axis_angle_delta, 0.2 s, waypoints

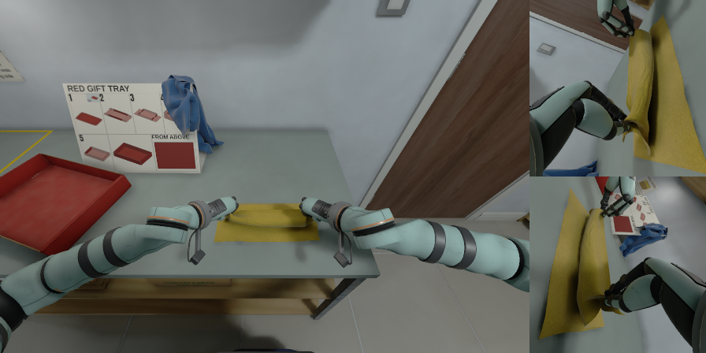R 487 -115 842, 46 0 -89, 53 80 27, 0, tips 14 31 105, 20 39 105, 2 38 105. L 493 96 838, 47 -1 -88, -51 81 -28, 0, tips 12 -30 104, 15 -41 105, 3 -35 103. Base. Head 0 36. Camera 177 0 1315, 68 0 -73, 0 -100 0

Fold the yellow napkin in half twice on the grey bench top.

right position: 1.2 -0.1 0.6; rotation: 0.01 1.00 0.00 0.6; thumb: 0.0 2.0 -0.8; index: -0.4 -1.1 -0.6; middle: 0.2 -0.5 -0.3
left position: 1.2 0.0 0.6; rotation: 0.43 0.90 0.00 1.2; gripper: 0.0; thumb: 0.3 -1.6 -0.6; index: 0.2 1.2 -0.5; middle: 0.1 0.2 -0.1
base: 0.0 0.0 0.0
head: 0.1 0.1
